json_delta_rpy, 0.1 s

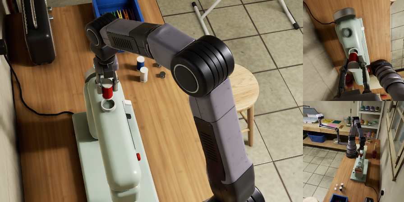R 364 204 347, -1 0 -100, 0 -100 0, 26. Camera -259 297 1202, 54 -18 -82, -25 -97 5

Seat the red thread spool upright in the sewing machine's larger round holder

{"arm": {"position": {"x": -1.9, "y": 1.0, "z": -10.1}, "grip": 0.00}}
